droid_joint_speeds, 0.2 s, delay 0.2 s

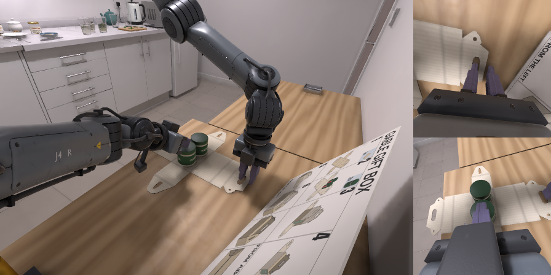R joints -6 34 -77 102 27 -16 13, 230 16 83, 57 59 -57, 72 -69 0, 0. L joints 33 -10 -59 43 -51 -60 -31, 401 -91 28, 0 0 -100, 72 -70 0, 21. Torso joints 677. Base. Camera 192 -498 451, 16 81 -56, 99 -16 6

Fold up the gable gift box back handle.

[0.00, 0.00, 0.00, -0.01, 0.00, 0.01, 0.00, 1.00, 0.00, -0.01, -0.02, -0.04, 0.04, 0.03, -0.02, 0.78, 0.000, 0.000, 0.000, 0.00]
